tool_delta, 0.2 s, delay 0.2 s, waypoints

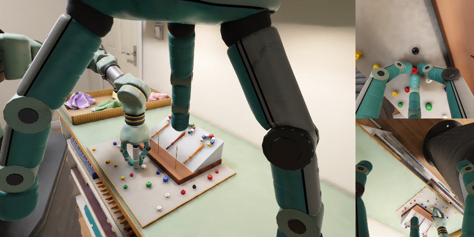R -3 88 115, 0 100 0, -79 0 62, 142, tips 0 -82 147, 71 41 147, -71 41 147. L -111 424 573, 0 100 0, 73 0 68, 10, tips 0 13 147, 11 -7 147, -11 -7 147. Base. Camera 448, 3 41 91, 100 -7 0

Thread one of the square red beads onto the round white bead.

R500500500500500501500 L501500500500500500490t500496498i495503497m505504497 B500500500
